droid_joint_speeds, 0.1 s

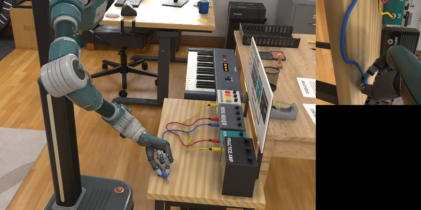R joints 36 65 -100 105 -32 -62 67, 411 -346 13, 35 -65 -67, 88 48 1, 2, tips 14 35 125, 15 60 127, 7 43 74, -10 40 66, -21 39 59. Torso joints 787. Base. Camera 552 -1352 832, -14 86 -49, 98 17 2

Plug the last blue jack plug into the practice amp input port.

[0.00, 0.00, 0.00, 0.00, 0.00, 0.00, 0.00, 1.00, 0.000, 0.000, 0.000, 0.000, 0.000, 0.000, 0.000, 0.000, 0.000, 0.000, 0.000, 0.000, 0.000, 0.000, 0.000, 0.000, 0.000, 0.000, 0.00]
